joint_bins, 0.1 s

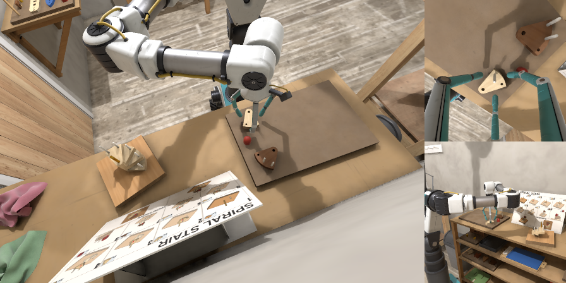R joints 96 39 -87 105 -90 93 -44, 496 -89 49, 0 0 -100, 32 -95 0, 66, tips 0 -39 199, 34 19 200, -34 20 200. Torso joints 259. Base. Camera 828 -222 621, -44 -2 -90, 16 98 -10

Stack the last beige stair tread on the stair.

127 128 128 128 127 127 128 96 128 128 128 128 128 128 128 128 128 128 128 128 128
